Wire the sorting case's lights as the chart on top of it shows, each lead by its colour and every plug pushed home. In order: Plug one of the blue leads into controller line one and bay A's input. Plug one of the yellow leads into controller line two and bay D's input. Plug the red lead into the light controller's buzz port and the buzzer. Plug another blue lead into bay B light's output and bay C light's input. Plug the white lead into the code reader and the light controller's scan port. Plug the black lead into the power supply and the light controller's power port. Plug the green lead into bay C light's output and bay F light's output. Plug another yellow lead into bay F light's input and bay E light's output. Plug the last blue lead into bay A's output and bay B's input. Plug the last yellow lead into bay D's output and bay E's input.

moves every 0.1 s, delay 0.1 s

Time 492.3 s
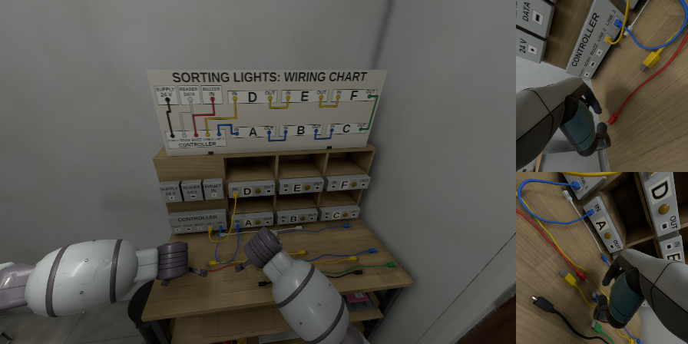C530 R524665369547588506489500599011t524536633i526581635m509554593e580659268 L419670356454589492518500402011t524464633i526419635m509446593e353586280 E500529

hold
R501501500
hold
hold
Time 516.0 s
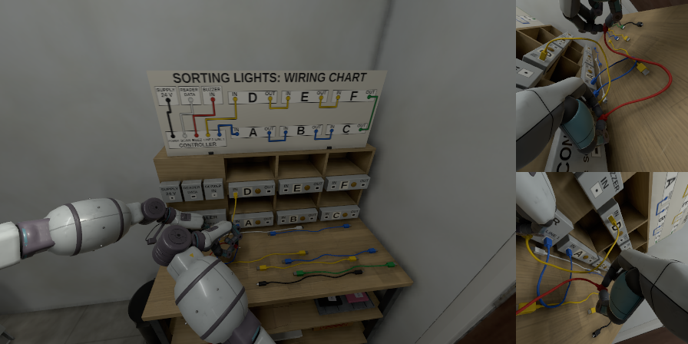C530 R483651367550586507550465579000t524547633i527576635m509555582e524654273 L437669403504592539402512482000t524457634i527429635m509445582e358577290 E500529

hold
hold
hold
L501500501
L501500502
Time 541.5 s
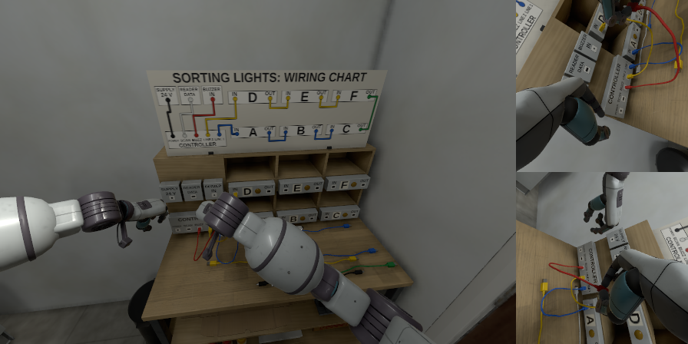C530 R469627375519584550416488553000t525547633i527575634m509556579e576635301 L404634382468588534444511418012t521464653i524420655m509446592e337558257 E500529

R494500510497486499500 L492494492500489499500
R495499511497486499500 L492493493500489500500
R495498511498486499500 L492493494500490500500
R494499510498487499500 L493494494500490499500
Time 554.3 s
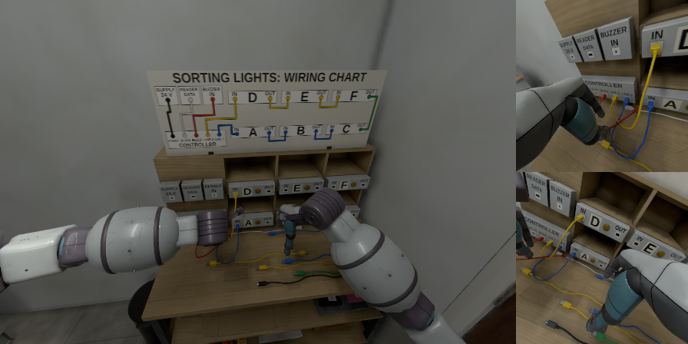C530 R526637369483599498488500599068t522497653i521618654m509555593e610642275 L461648375512596524576507435010t521464653i524420655m509446592e370584301 E500529

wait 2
Ri500501500
Rt499498500i500503500
Rt499494500i500507500
Rt500491499i501509499
Rt500492498i500507498
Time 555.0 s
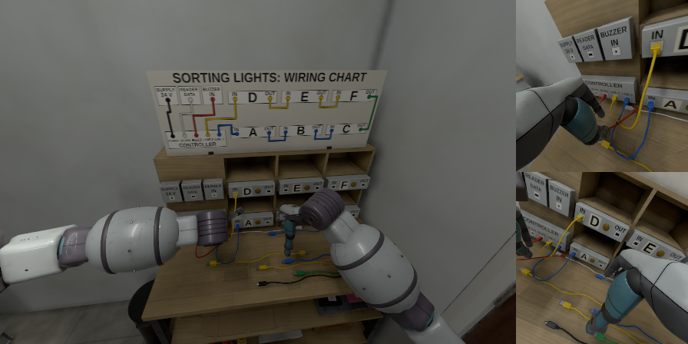C530 R526637369483599499489499599079t521491653i521626654m509555593e610642275 L461648375512596524576507435010t521464653i524420655m509446592e370584301 E500529

hold
Ri500502499
hold
hold
hold
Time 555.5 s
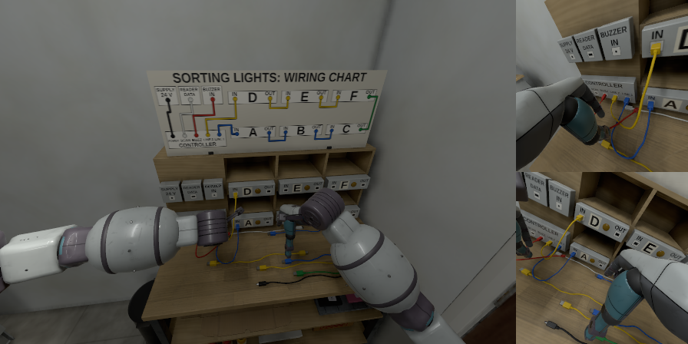C530 R526637369483599499489499599083t521487652i522625654m509555593e610642275 L461648375512596524576507435010t521464653i524421655m509446592e370584301 E500529

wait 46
L500501500500499500500
L500503500
L500506500500499500500
L500509501501499500500
L500510501501498500500
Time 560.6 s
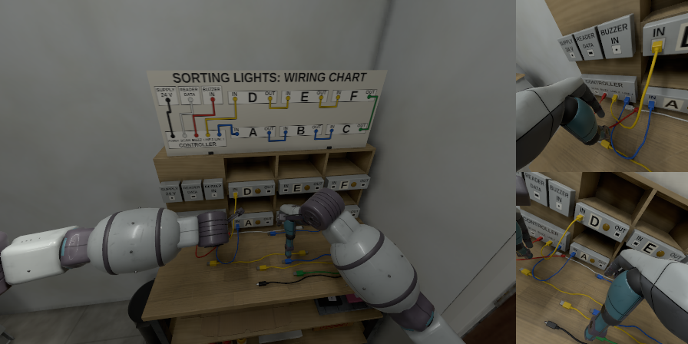C530 R526637369483599499489499599083t521487652i522625654m509555593e610642275 L460650376511596524577507436010t521464653i524420655m509446592e371586301 E500529

L500510500
L500509501500499500500
L500510501500498500500
L500510500e502502501
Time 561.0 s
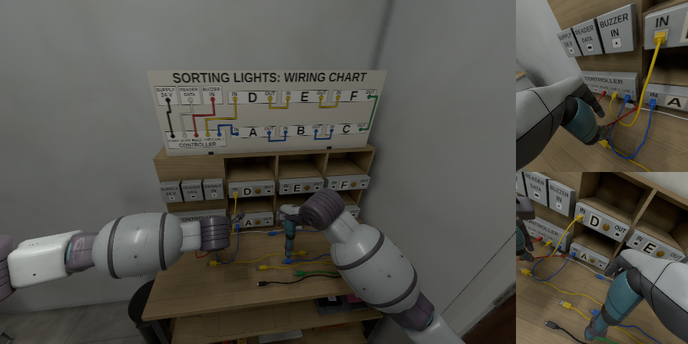C530 R526637369483599499489499599083t521487652i522625654m509555593e610642275 L460655376511596525578507438010t521464653i524421655m509446592e372588301 E500529

L500510500
L500509501
L500510500
L500507500
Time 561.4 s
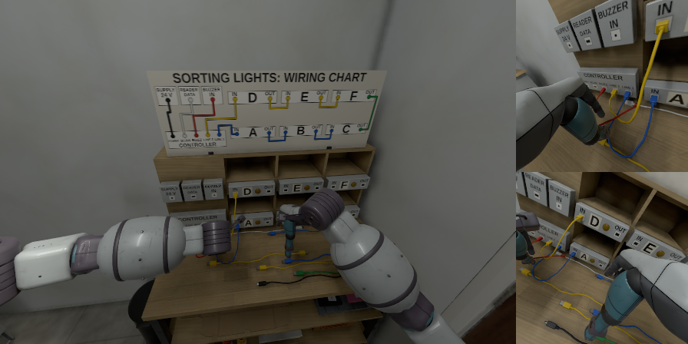C530 R526637369483599499489500599083t521487652i522625654m509555593e610642275 L460659376510596525579507439010t521464653i524421655m509446592e373590301 E500529

L500503500
L500501500
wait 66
Lt500497500i500503500
Lt500495500i500506500
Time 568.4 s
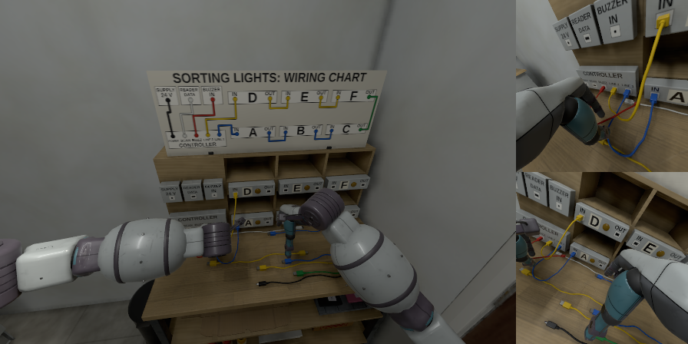C530 R526637369483599499489499599083t521487652i522625654m509555593e610642275 L460660376511596525579507439009t521463653i524421655m509446592e373590301 E500529

Lt500495500
Lt500495500i501506500
Lt500495500i501506500
Lt500496500i501506500
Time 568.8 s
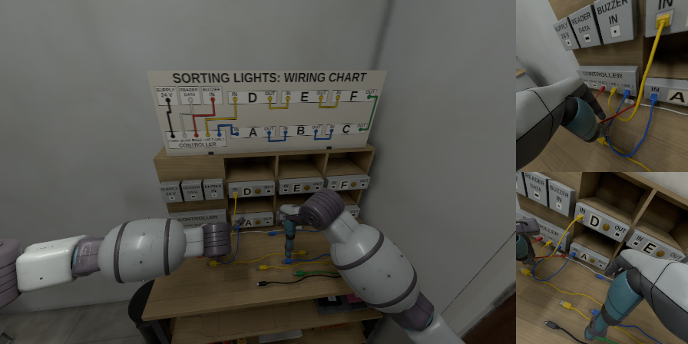C530 R526637369483599499489499599083t521487652i522625654m509555593e610642275 L460660376511596525579507439000t522457653i524429655m509446592e373590301 E500529

Lt500495500i501506500
Lt500495500i501506500
Lt500494500i501507499
Lt500493499
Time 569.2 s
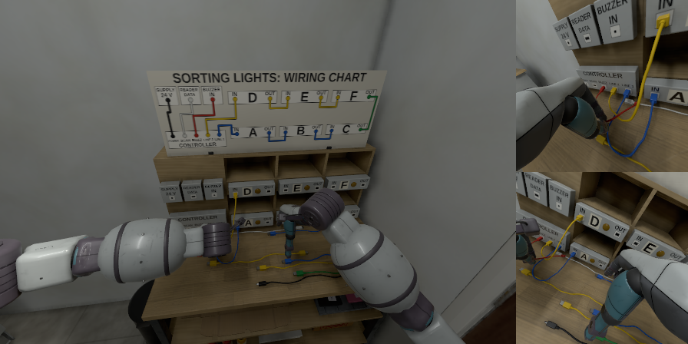C530 R526637369483599499489499599083t521487652i522625654m509555593e610642275 L460660376511596525579507439000t522454654i525433656m509446592e373590301 E500529

Lt500495498
Lt500492497i501511497m500500499
Lt501487496i502515495m500501496
Lt501485495i503516494
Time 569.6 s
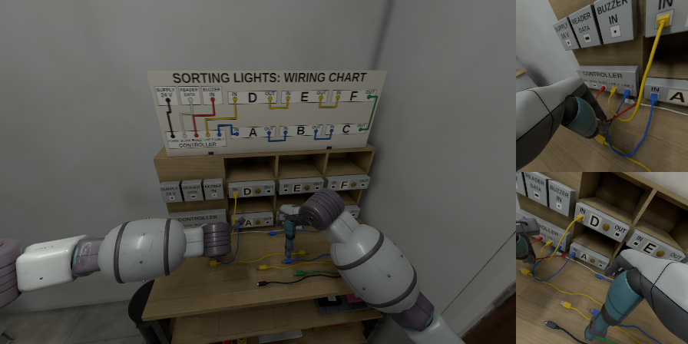C530 R526637369483599499489499599083t521487652i522625654m509555593e610642275 L460660376511596525579507439000t522454654i525433656m509446591e373590301 E500529

Lm500500496
Lm500500496
L500499500m500500496
L499498500m500500496
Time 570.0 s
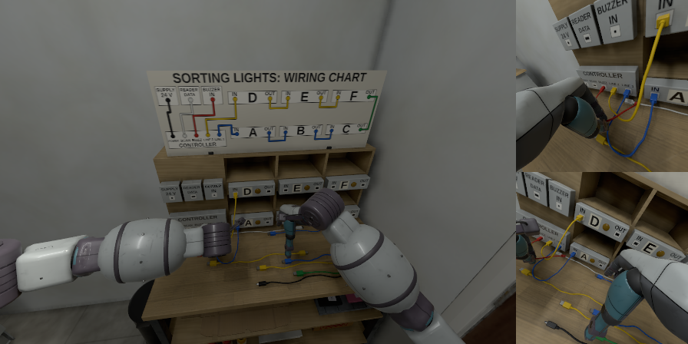C530 R526637369483599499489499599083t521487652i522625654m509555593e610642275 L460660376511596525579507439000t522453654i526433656m509446586e373590301 E500529

L499497499m500500496
L499496498m500500496
L499494498m500500497
L498492498m500499497
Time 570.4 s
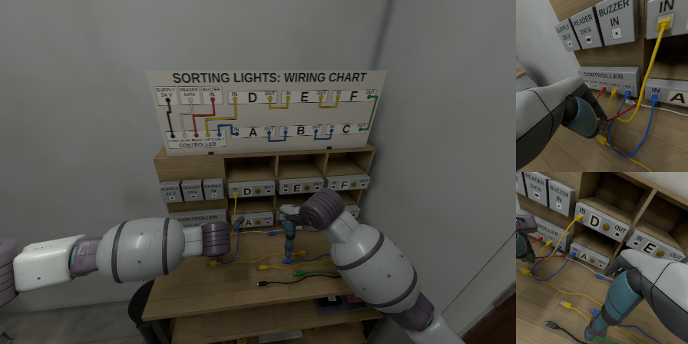C530 R526637369483599499489499599083t521487652i522625654m509555593e610642275 L460658376511596525579507439000t522453654i526433656m509446581e372589300 E500529

L498490498
L497489498m500498499e496493500
L497488498
L497487497
